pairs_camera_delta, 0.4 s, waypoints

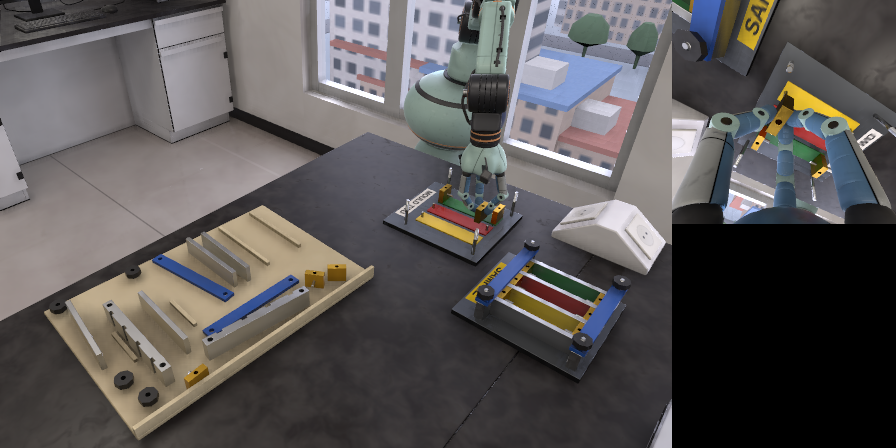R 316 -39 1135, 8 85 51, -75 -29 59, 9, tips 0 -18 147, 7 7 145, -8 7 145. Base. Camera 733, 0 -82 -58

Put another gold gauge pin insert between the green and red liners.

position x=+0 y=+29 z=+21 rotation rx=-0.1 ry=+0.0 rz=+0.0 grip=-9 thumb thumb_x=+0 thumb_y=+10 thumb_z=-4 index index_x=-6 index_y=-6 index_z=-4 middle middle_x=+5 middle_y=-7 middle_z=-4
